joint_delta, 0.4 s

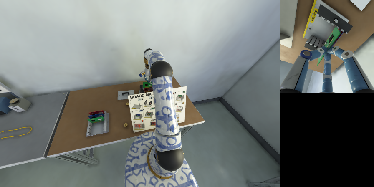R joints 7 45 -3 65 -2 70 -3, 628 -102 1021, -2 -7 -100, 100 -9 -1, 0, tips 0 -8 147, 6 4 146, -5 4 146. Torso joints 573. Base. Camera 16 132 1595, 64 -16 -75, -24 -97 0

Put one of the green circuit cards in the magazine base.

R508508506502509493493511t500516490i481489486m520487485 B500500500
